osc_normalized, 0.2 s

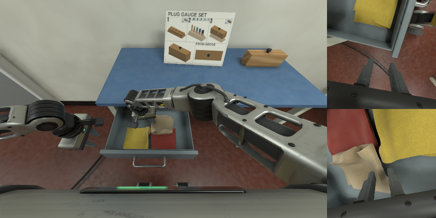R 413 69 774, 0 -27 -96, 1 96 -27, 26. L 271 281 888, 7 0 -100, -100 1 -7, 32. Base. Head 0 54. Camera 113 0 1321, 58 0 -81, 0 -100 0

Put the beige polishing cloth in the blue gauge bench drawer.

[-0.001, 0.029, 0.128, 0.083, -0.002, 0.001, 0.53, 0.000, 0.000, 0.000, 0.000, 0.000, 0.000, 0.41, 0.000, 0.000, 0.000, 0.000, 0.000]
